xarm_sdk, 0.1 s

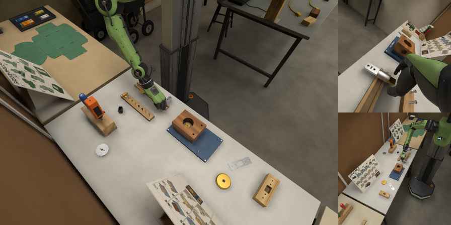R 157 -405 38, 1 -1 -100, 100 8 1, 27, tips 15 17 125, 15 76 125, 6 43 75, -10 40 66. Base. Camera 594 -730 806, -40 37 -84, 67 75 1
arm.set_servo_cartesian([156.7, -404.6, 38.4, 179.7, 0.6, 94.6])
arm.set_gripper_position(241)
arm.move_thumb(14.9, 17.4, 124.7)
arm.move_index(15.2, 75.8, 125.4)
arm.move_middle(6.1, 43.3, 74.6)
arm.move_ring(-10.1, 40.2, 66.4)
base.move(0.0, 0.0, 0.0)

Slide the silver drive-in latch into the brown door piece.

arm.set_servo_cartesian([156.7, -404.7, 36.3, 179.7, 0.5, 94.6])
arm.set_gripper_position(236)
arm.move_thumb(14.8, 17.6, 124.7)
arm.move_index(15.1, 75.9, 125.5)
arm.move_middle(6.2, 43.3, 74.7)
arm.move_ring(-10.1, 40.5, 66.4)
